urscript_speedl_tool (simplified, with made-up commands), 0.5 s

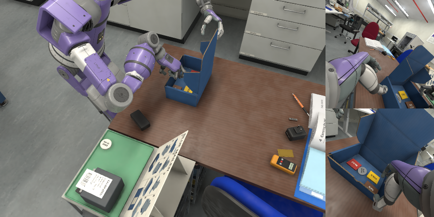R 5 925 876, -4 100 0, 96 4 -29, 37, tips 15 11 113, 15 83 114, 6 43 74, -10 41 66. L 199 879 1113, -37 41 -83, -92 -1 40, 52, tips 15 -14 124, 21 -81 126, 4 -80 125, -12 -81 122. Base. Camera 1771, -3 80 60, 100 4 0

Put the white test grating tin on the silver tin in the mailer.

right: speedl(in_tool([-0.202, -0.038, 0.005, 0.03, -0.01, -0.35]), a=5)
right: rq_move(156)
right: set_thumb([0.000, 0.000, 0.000])
right: set_index([0.000, 0.000, 0.000])
right: set_middle([0.000, 0.000, 0.000])
right: set_ring([0.000, 0.000, 0.000])
left: speedl(in_tool([0.000, 0.000, 0.000, 0.00, 0.00, 0.00]), a=5)
left: rq_move(118)
left: set_thumb([0.000, 0.000, 0.000])
left: set_index([0.000, 0.000, 0.000])
left: set_middle([0.000, 0.000, 0.000])
left: set_ring([0.000, 0.000, 0.000])
set_base([0.000, 0.000, 0.000])
